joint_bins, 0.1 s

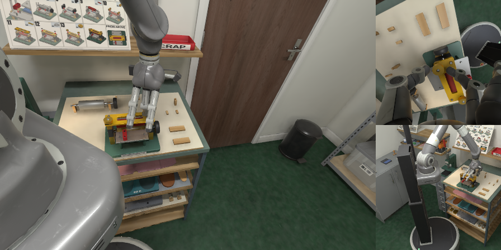R joints -43 44 -31 116 34 37 130, 516 135 955, 0 0 -100, -93 -36 0, 38, tips 0 -32 176, 30 125 157, 0 29 178, -30 125 157. Torso joints 909. Base. Camera 65 -191 1374, 70 26 -66, 45 -88 13

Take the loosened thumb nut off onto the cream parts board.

122 131 121 128 133 132 148 64 128 128 128 128 128 128 128 128 128 128 128 128 128 128 128 128
